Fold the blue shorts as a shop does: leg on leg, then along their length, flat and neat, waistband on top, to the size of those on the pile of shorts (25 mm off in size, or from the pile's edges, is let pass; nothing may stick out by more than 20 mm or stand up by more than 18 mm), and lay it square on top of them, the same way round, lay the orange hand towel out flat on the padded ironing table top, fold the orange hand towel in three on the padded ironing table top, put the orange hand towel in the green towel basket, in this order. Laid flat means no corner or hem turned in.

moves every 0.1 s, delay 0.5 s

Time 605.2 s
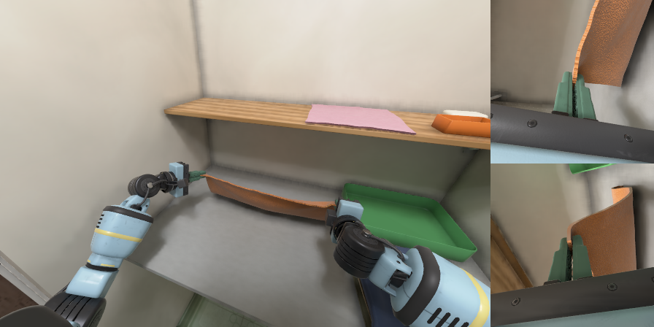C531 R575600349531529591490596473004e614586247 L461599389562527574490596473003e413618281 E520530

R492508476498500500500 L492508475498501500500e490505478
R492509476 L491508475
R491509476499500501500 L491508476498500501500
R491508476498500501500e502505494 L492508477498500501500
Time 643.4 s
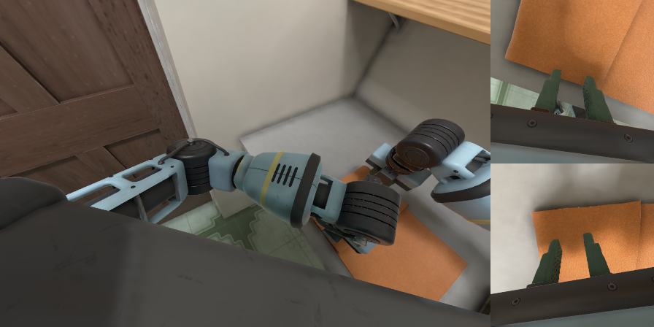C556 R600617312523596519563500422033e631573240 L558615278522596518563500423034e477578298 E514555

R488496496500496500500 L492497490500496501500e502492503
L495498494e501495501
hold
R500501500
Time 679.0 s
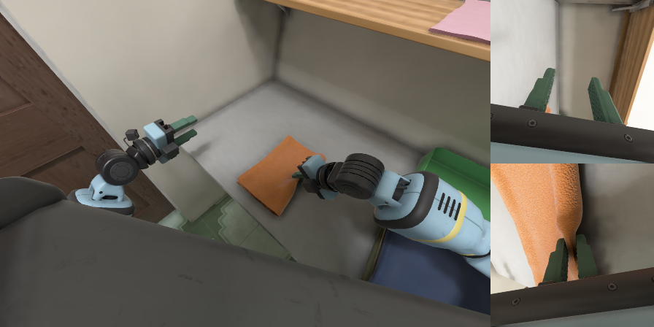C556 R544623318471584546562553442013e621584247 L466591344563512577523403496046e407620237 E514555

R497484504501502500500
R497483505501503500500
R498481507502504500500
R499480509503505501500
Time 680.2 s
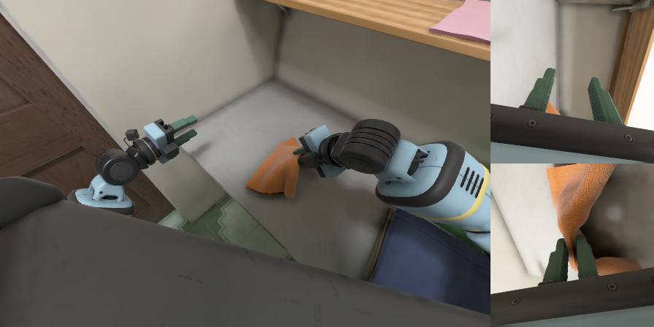C556 R541602326476580556552559438013e617577256 L466591344563512577523403496046e407620237 E514555

R503488510506511502500
R504488510506511502500
R504489509506511502500
R504490509507512502500
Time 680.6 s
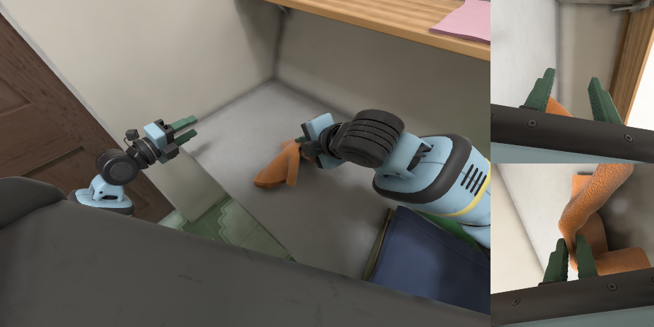C556 R542594331483574565541565436013e615577259 L466591344563512577523403496046e407620237 E514555

R505490509507512502500
R505491509506512502500
R506491508506512501500
R505492508506511501500
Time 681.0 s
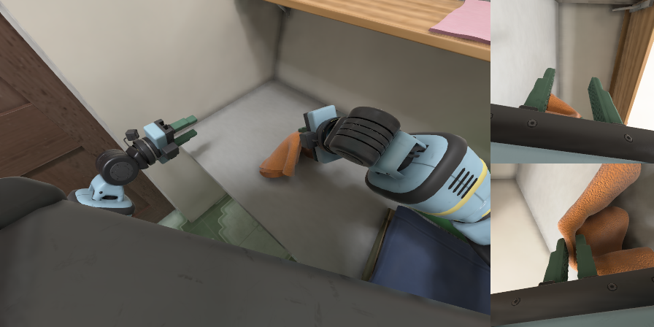C556 R544589335493567574528572437012e612577261 L466591344563512577523403496046e407620237 E514555

R505493508506510502500
R505494507506510502500
R506495507506510501500
R506496506505509501500
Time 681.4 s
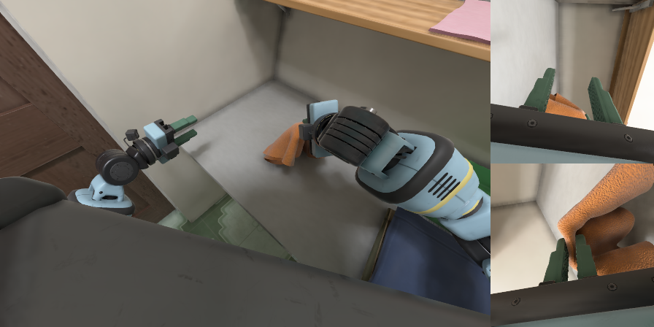C556 R546585339505560580514579440012e608579264 L466591344563512577523403496046e407620237 E514555

R505497506504508502500
R505497506504508502500
R505497505505508501500
R505498504504507501500
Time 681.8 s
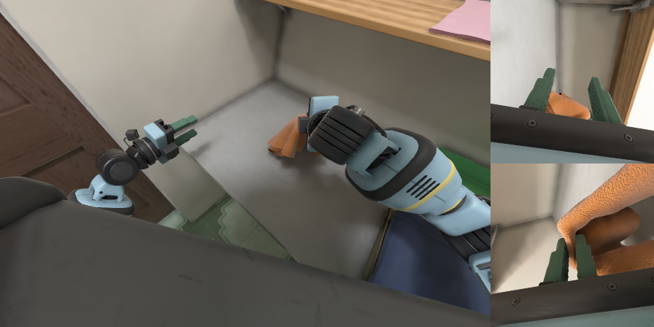C556 R548582342516553584504584446011e604580266 L466591344563512577523403496046e407620237 E514555

R505499504503506501500
hold
R501500501501501500500
R500500500
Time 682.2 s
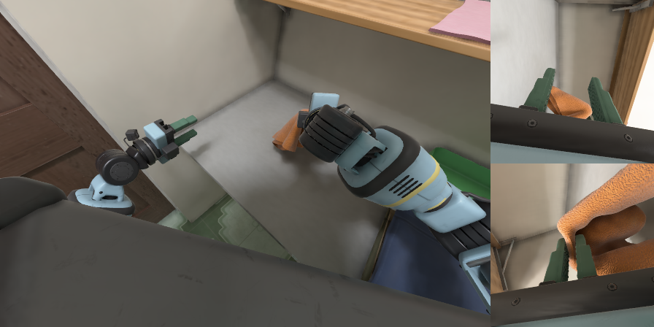C556 R550581345525547584495588452011e602580267 L466591344563512577523403496046e407620237 E514555

hold
hold
hold
hold
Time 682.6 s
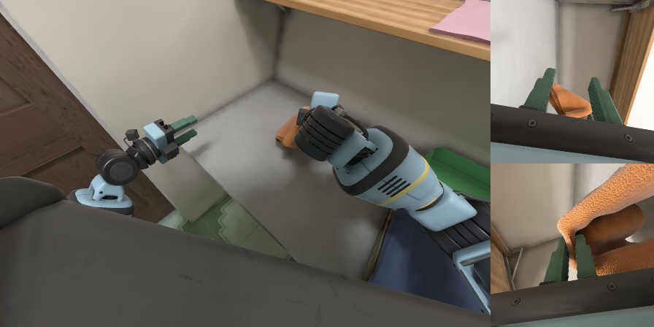C556 R552581346529545584492589455011e600581267 L466591344563512577523403496046e407620237 E514555

hold
hold
hold
hold
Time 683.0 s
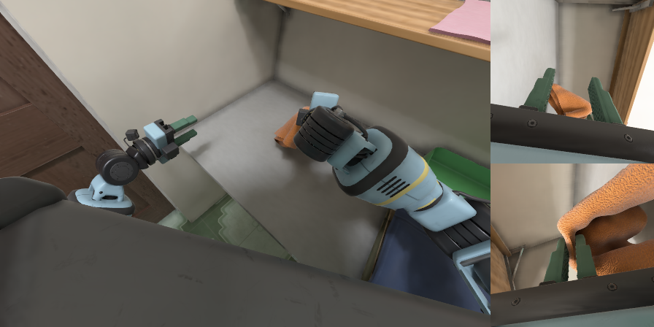C556 R552581346529545584492589455011e600581267 L466591344563512577523403496046e407620237 E514555

hold
hold
hold
hold
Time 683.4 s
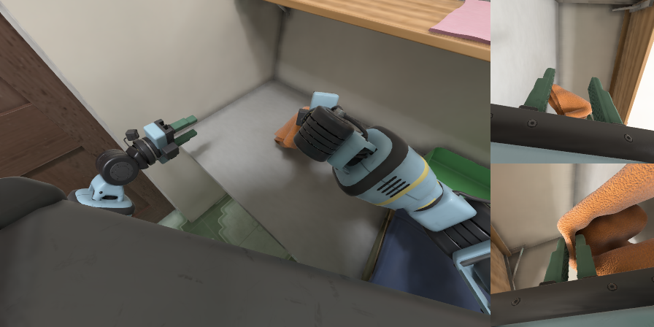C556 R552581346529545584492589455011e600581267 L466591344563512577523403496046e407620237 E514555

hold
hold
hold
hold
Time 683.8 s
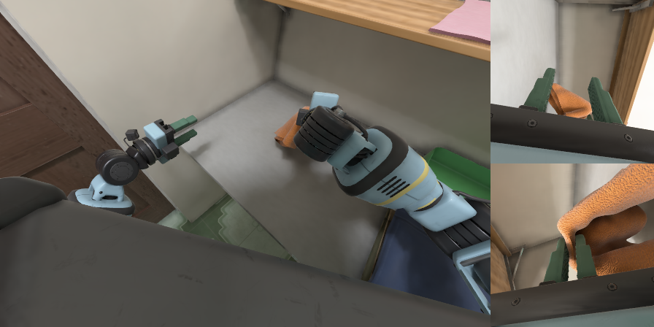C556 R552581346529545584492589455011e600581267 L466591344563512577523403496046e407620237 E514555

hold
hold
hold
hold
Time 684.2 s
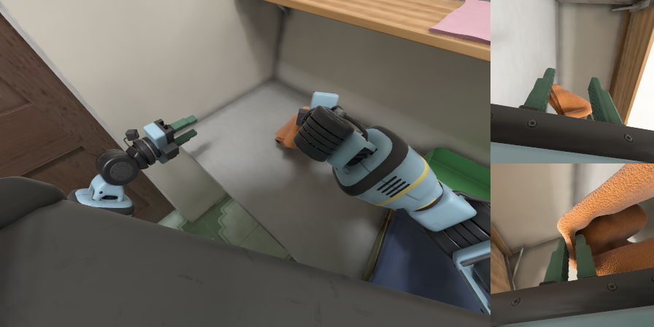C556 R552581346529545584492589455011e600581267 L466591344563512577523403496046e407620237 E514555

hold
hold
hold
hold
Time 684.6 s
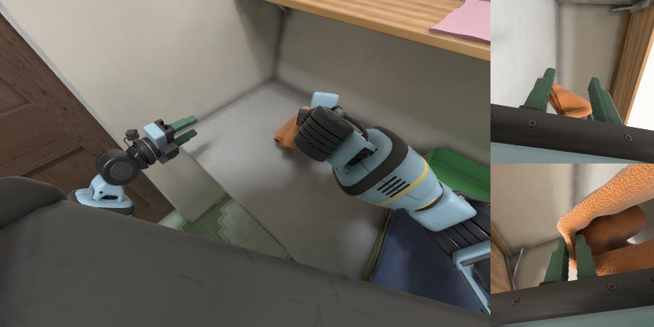C556 R552581346529545584492589455011e600581267 L466591344563512577523403496046e407620237 E514555

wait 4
B501503494
B503508482
B505515469
B507521457
B509526446
B510529438
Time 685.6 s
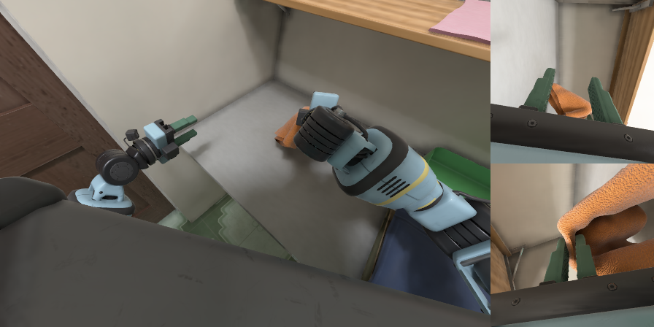C556 R552581346529545584492589455011e600581268 L465591344563512577523403496046e406620237 E514555

B511532432
B512533429
B513533429
B512532431
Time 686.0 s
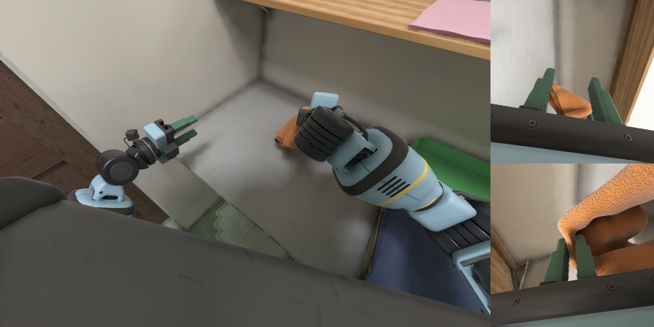C556 R552581346529545584492589455011e600581267 L466591344563512577523403496046e407620237 E514555

B511530435
B510526443
B508522452
B505517464
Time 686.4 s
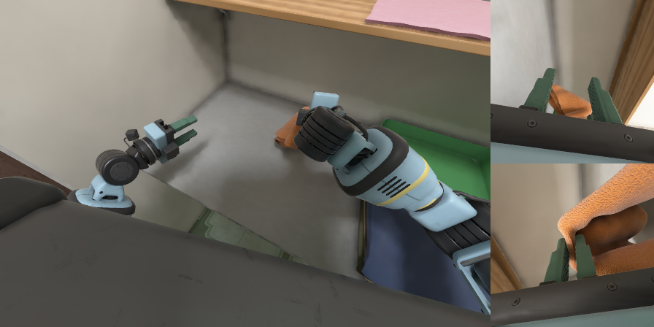C556 R552581346529545584492589455011e601581267 L466591344563512577523403496046e407620237 E514555

B503511476
B502505489
hold
hold
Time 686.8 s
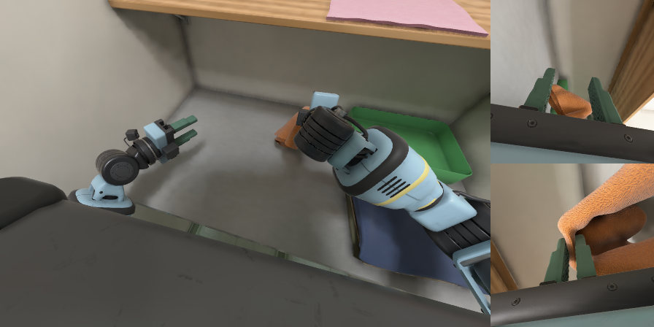C556 R552581346529545584492589455011e601581267 L466591344563512577523403496046e407620237 E514555

hold
hold
hold
hold
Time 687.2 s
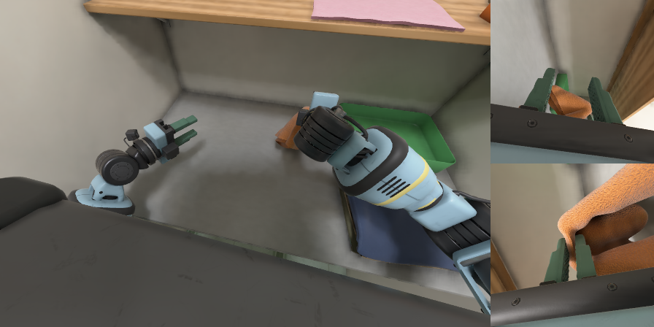C556 R552581346529545584492589455011e601581267 L466591344563512577523403496046e407620237 E514555

hold
hold
hold
hold
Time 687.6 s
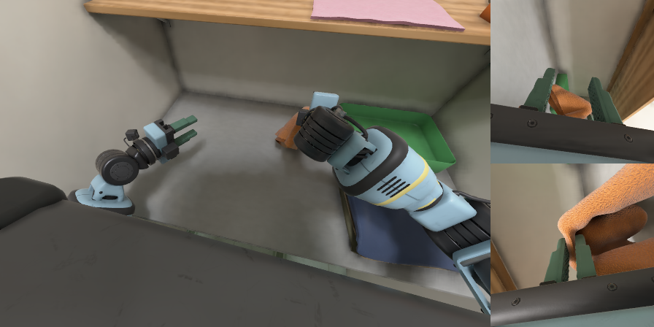C556 R552581346529545584492589455011e601581267 L466591344563512577523403496046e407620237 E514555

E494498
E473490
E442479
E411468
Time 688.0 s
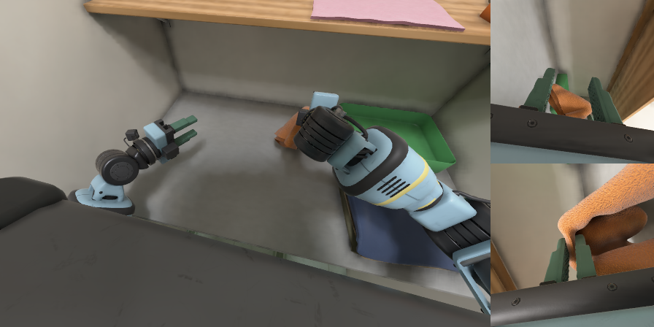C556 R552581346529545584492589455011e600581267 L466591344563512577523403496046e407620237 E514555

E393461
E393462
E414469
E447481
